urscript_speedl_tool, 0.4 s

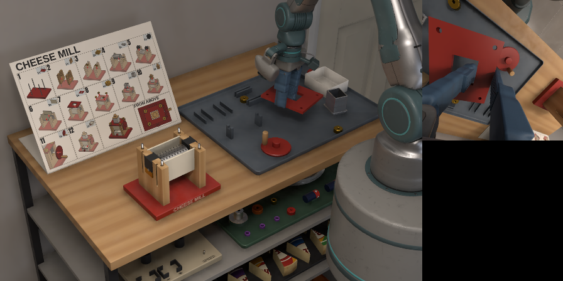R 200 1046 1614, -6 99 -8, -60 -10 -79, 32. Base. Camera 1165, 0 59 81, 100 -1 0

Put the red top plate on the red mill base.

speedl(in_tool([0.001, 0.096, -0.033, 0.00, 0.05, -0.52]), a=5)
rq_move(192)
set_base([0.000, 0.000, 0.000])
